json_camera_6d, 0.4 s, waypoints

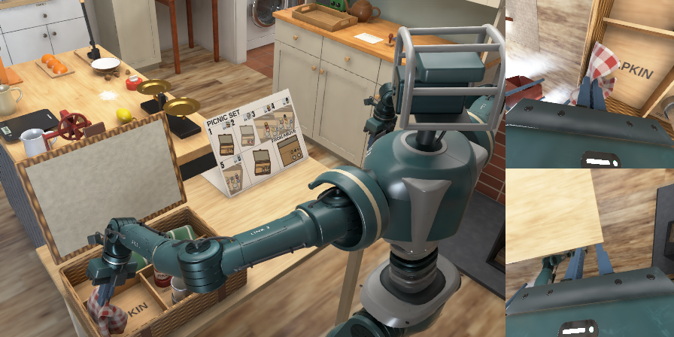R 417 -75 1568, -8 76 65, 78 -36 51, 24. L -377 332 1147, -33 89 33, 69 -1 72, 2. Base. Camera 1102, 1 -80 -60
{"right": {"position": [0.417, -0.075, 1.568], "rotation": [-0.622, -0.544, 0.563, 0.779, -0.360, 0.513], "gripper": 0.024}, "left": {"position": [-0.377, 0.332, 1.147], "rotation": [-0.641, -0.465, 0.611, 0.693, -0.007, 0.721], "gripper": 0.002}, "base": [0.000, 0.000, 0.000]}

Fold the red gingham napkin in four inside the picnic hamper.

{"right": {"position": [0.417, -0.075, 1.568], "rotation": [-0.622, -0.544, 0.563, 0.779, -0.360, 0.513], "gripper": 0.024}, "left": {"position": [-0.382, 0.359, 1.157], "rotation": [-0.633, -0.473, 0.612, 0.556, 0.272, 0.785], "gripper": 0.000}, "base": [0.000, 0.000, 0.000]}
